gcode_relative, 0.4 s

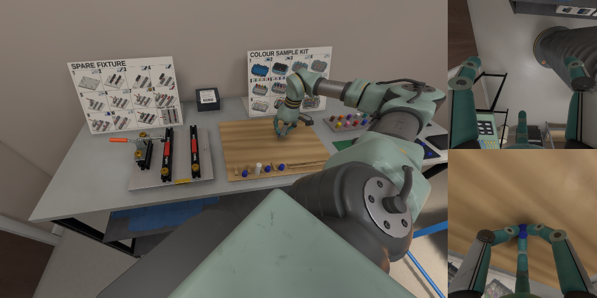R 310 -616 30, 0 0 -100, 52 85 0, 13, tips 0 -14 146, 14 8 146, -12 7 146. L 307 331 324, 0 0 -100, 0 -100 0, 142, tips 0 82 147, 71 -41 147, -71 -41 147. Base. Head -43 49. Camera 81 -54 552, 48 -45 -75, -68 -74 0

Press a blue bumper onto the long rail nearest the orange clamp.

T1 G91 G1 X-0.1 Y0.1 Z17.9 A0.0 B0.0 C0.0 S0.0
T1 M100 (index) 0.9 -0.3 0.2
